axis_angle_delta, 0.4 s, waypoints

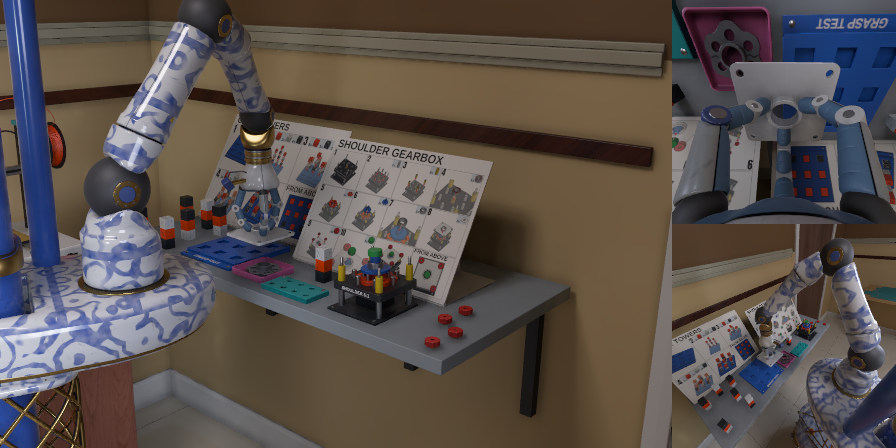R 401 242 81, 1 0 -100, 12 99 0, 36, tips 0 -25 146, 23 14 146, -23 13 146. Base. Camera -137 -1352 583, 40 87 -28, 91 -41 0

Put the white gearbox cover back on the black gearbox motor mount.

position: 5.0 -15.1 4.8; rotation: -0.91 0.40 0.06 0.3; gripper: 2.2; thumb: 0.0 1.0 -0.4; index: -1.3 -0.8 -0.5; middle: 1.2 -0.7 -0.5
